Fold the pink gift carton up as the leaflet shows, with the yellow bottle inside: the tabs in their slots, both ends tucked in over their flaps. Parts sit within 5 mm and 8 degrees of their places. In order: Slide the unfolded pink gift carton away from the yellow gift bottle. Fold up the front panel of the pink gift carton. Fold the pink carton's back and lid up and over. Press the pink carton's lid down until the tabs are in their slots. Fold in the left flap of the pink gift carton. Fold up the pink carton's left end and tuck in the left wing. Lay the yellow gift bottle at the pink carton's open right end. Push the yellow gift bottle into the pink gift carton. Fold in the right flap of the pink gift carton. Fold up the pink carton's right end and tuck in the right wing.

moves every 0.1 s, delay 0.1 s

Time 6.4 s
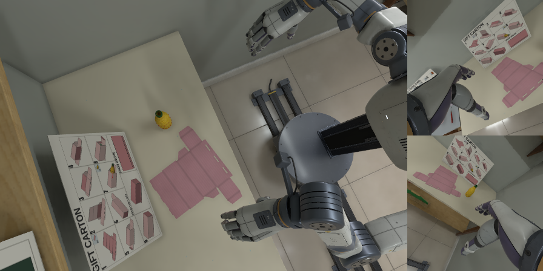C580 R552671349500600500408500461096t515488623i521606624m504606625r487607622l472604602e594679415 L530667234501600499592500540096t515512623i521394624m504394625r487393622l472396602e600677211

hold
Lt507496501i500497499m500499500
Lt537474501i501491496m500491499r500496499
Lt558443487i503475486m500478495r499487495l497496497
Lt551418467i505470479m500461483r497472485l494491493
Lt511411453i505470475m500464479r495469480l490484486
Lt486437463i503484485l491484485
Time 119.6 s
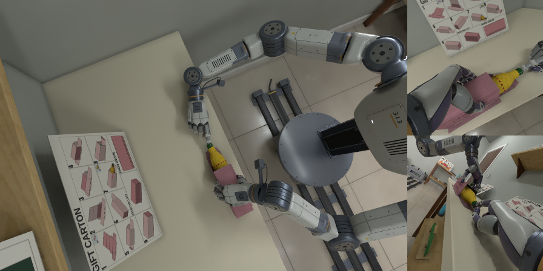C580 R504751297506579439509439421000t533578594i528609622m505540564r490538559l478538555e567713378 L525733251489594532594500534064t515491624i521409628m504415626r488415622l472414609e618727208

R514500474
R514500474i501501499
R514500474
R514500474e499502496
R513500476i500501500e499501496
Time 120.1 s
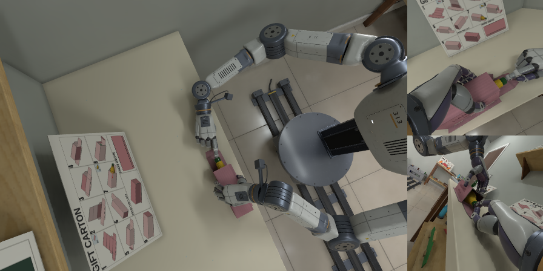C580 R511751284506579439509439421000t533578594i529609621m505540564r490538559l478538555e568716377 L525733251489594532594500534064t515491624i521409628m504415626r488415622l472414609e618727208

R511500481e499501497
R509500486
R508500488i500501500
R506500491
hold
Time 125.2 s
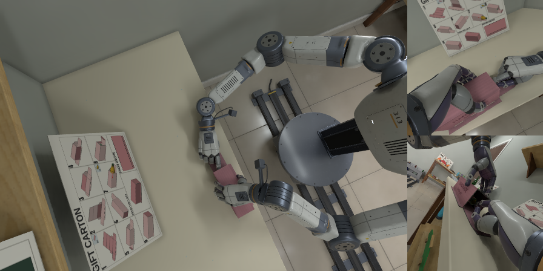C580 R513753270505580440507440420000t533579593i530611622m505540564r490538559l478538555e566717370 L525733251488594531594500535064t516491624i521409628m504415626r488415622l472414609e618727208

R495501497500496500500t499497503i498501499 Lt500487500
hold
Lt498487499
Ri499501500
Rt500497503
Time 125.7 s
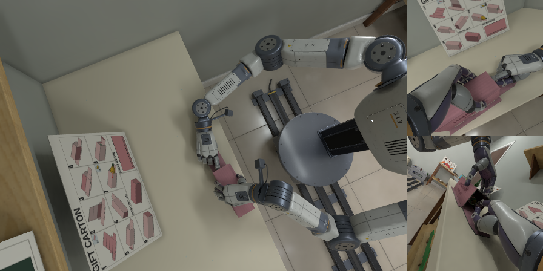C580 R512753269508580441512440421000t532578594i529611621m505540564r490538559l478538555e564717366 L525733251488594531594500535063t517490625i521409628m504415626r488415622l472414609e618727208

Rt500497504
hold
R497499509499501500500i499500500
R494493525497502500500 Lt497487499m501514498
R491484535495503499500
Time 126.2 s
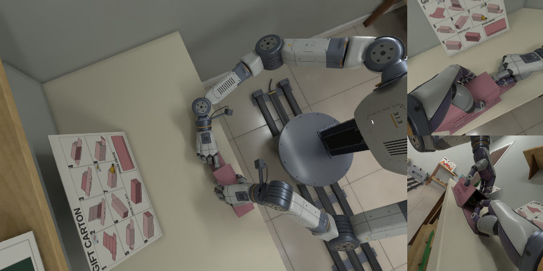C580 R511752271508580440511439421000t532577596i528611621m505540564r490538559l478538555e564717367 L525733251488594532594500535063t517490625i521409628m504415626r488415622l472414609e618727208

R491473534494503499500t500501499i501500500
R492466525494503499500t500502498i501499500e503489521
R493461516494503499500e501487517
R495467508495502499500t500501498e499490510
R497482503
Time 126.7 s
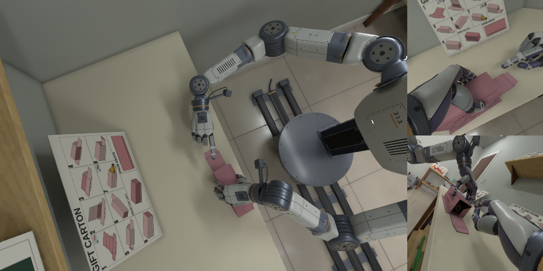C580 R507736284505573432506432427000t532577595i529610621m505540564r490538559l478538555e567713378 L525733251489594532594500535063t517490625i521409628m504415626r488415622l472414609e618727208

hold
Lt496487499
hold
hold
Rt500494508i498500500m500500501
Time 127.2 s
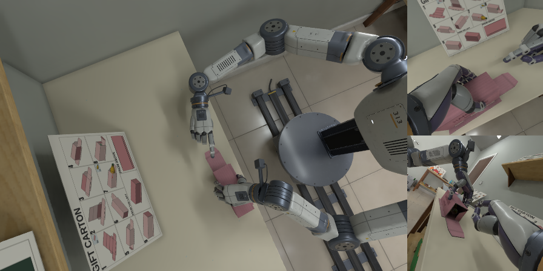C580 R507734285505572431506431428000t532578594i529610621m505540564r490538559l478538555e567712379 L525733251489594532594500535064t516491625i521409628m504415626r488415622l472414609e618727208

Rt498473524i494499502m500501503r500500501
Rt490436532i490497502m501501505r500501503l501500502
Rt486425522i489496502m501503508r500501505l501501503
Rt485436506m501502506l501501504
Rt490464496m500502505l501500502
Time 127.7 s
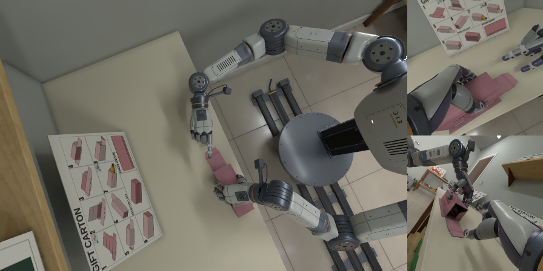C580 R507734285505572431506431428047t522512628i517607623m506542571r491539563l479538557e567712379 L525733251489594532594500535064t516491625i521409628m504415626r488415622l472414609e618727208

Rr500501501l500500501
Rr500501501l500501501
Rt500508501i500494502r500501502
R503503501499502500500t500516501i500488502 L501498499502502501500e502498493
R506507503498504500500e511510509 L501496497504504502500e504497488
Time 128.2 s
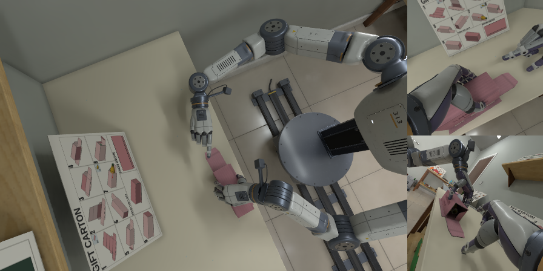C580 R507734285505572431505431428065t515493624i515603625m506543574r491540565l479539559e567712379 L525733251489594532594500535064t516491625i521409628m504415626r488415622l472414609e618727208

R508509504498505500500t500511500i500488500e514513511 L501494496505505502500e505496486
R508508503498505500500t500512500i500490500e514513510 L502493496505505502500e505496486
R508508503497505500500t500514500i500489500e514512510 L502493496505504503500e506496486
R508508503497505500500t500513500i500489500e514511509 L502494496505504503500e506497487
R506505502t500510500i500490500e509507506 Le504498492
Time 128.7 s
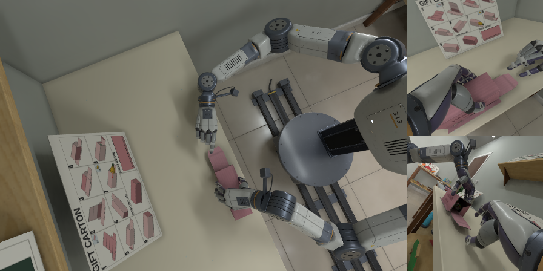C580 R510738286499569428499428431034t515515625i515584626m506543574r491540566l479539559e573717384 L526730250488591540596501528064t514491625i521409628m504415626r488415622l472414609e620725202

Rt500508500i500489500
Rt500504500i500491500
Rt501509498i501488498m500500499r499500499l500500499 L500499500
Rt500502500i499495500m500500501r499500500l500499500
R500500500t501511497i501487497m500500499r500500499l500500499
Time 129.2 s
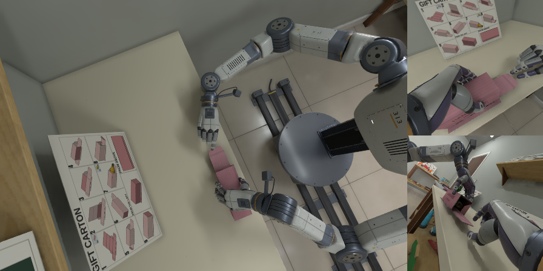C580 R511739286497568427498427432014t515527624i516567625m506543573r490540565l479539559e575719385 L526729250488590542597501526064t514491625i521409628m504415626r488415622l472414609e621725200

R500500499500501500500t499499501i499501501m500500501r500500501l500500501
R503502495t500510498i501490497m500500499r500501499l500500499 Lt500487499
R506503491500502500500t499495501i499506501m500500501r500500501l500500501
R507504489t500496501
R506504489500502500500r500500501
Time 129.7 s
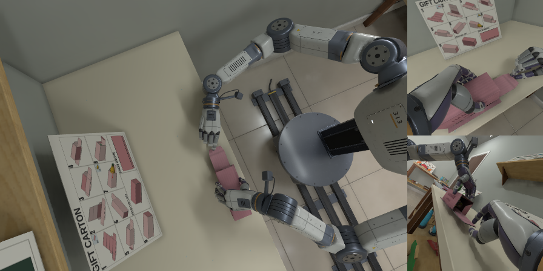C580 R513740284496568427497427432007t515531623i516562624m506543574r490540566l478539559e576720385 L526729250488590542597501526064t514491625i521409628m504415626r488415622l472414609e621725200

R504503493
L500500500
hold
hold
Rt500507500i500496500
hold
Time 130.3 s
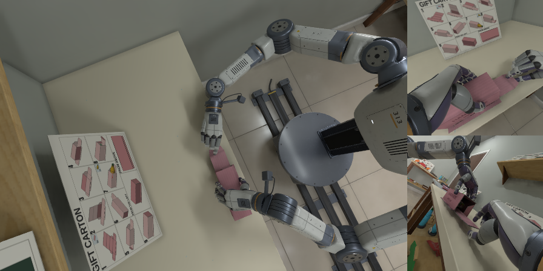C580 R514741282495568427496427432014t515526625i515567625m506543574r490540566l478539560e576721385 L526729250488590542597501526064t514491625i521409628m504415626r488415622l472414609e621725200

hold
Rt500505500i500496500
Rt500505500i500496500
Rt500505500i500496500
Rt500505500i501496500 Lt501486499m500514497
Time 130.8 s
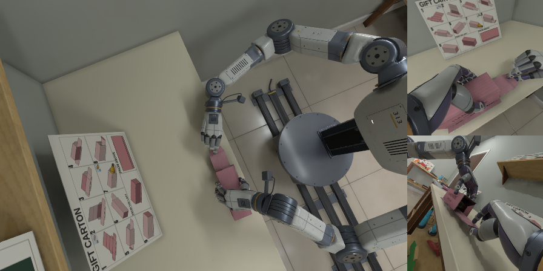C580 R514741282495568427496427432001t515536625i515561625m506543574r490540566l478539560e576721385 L526729250488590542597501526064t514491625i521409628m504415626r488415622l472414609e621725200

Rt500505499i501496500
Rt500505499i501496500
Ri500496499
Rt501511496i501489496m500500497r500500497l501500498
Rt502518492i503482492
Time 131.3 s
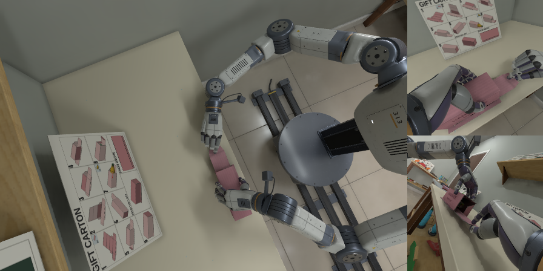C580 R514741282495568427496427432000t515540625i516558626m506543574r490540566l478539560e576721385 L526730250488590542597501526064t515491625i521409628m504415626r488415622l472414609e621725200

Rt502519492i503482492m500500497r500500497l501501497
Ri503482492m500500497r500500497l501500497
Rm500500497r500500497
Rm500500497r500500497l500500498
Rm500500497r500500497l500500498
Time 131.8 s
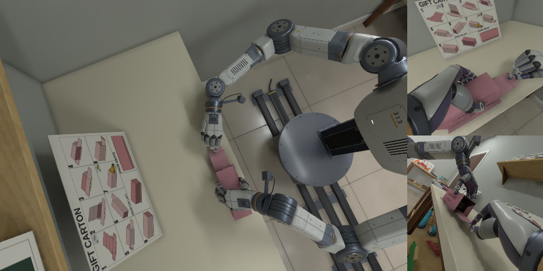C580 R514741282495568427496427432000t515543623i516556625m506543569r490540561l479539556e576721385 L526730250488590542597501526064t515491625i521409628m504415626r488415622l472414609e621725200

R500500500502500500500
R501498497508500499500m500500497r500501497l500501498
R501497495515500499500
R502498494519500499500m500500497l500501498
R502500494520500499500
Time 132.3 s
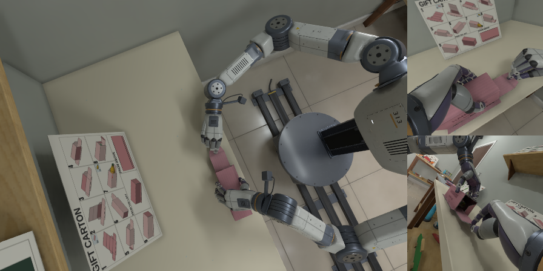C580 R514740281496578437495437423000t515543623i516556625m507544566r490541558l478540553e574717386 L526730249488590542597501526064t515491625i521409628m503415626r488415622l472414609e621725200

R502502494520500499500t503516494m500501498r500501499l500501499
R502503494520500499500e482472492
R502504493520500499500e482474488
R502503492520500499500m500501499r499501499l500501499e482476484
R502503492520500499500
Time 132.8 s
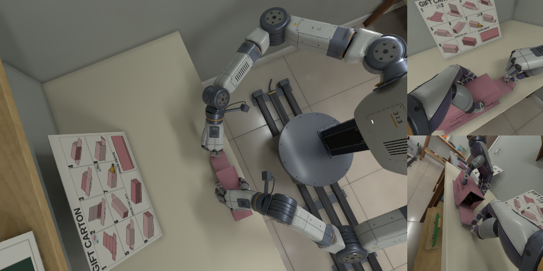C580 R515743279498594467494467406000t514542624i516555624m507545563r490542557l478542551e565703383 L526730249488590542597501526064t515491625i521409628m503415626r488415622l472414609e621725200

R502501492520500499500
R501500492520500499500t504517493i503484493r500501500
R501500493520500499500
R501500493520500499500
R502501492520500499500
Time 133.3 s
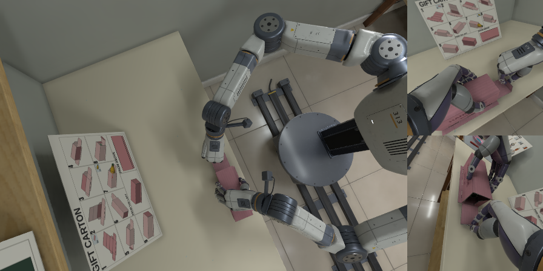C580 R515743277500600502494502400000t514542624i516555624m507546563r490543556l478542551e557694372 L526730249488590542597501526064t514491625i521409628m503415626r488415622l472414609e621725200

R501501492520500499500
R501501493518500499500
R501500495512500499500
R501499498
R500494502500500500500 L500501502498500499500
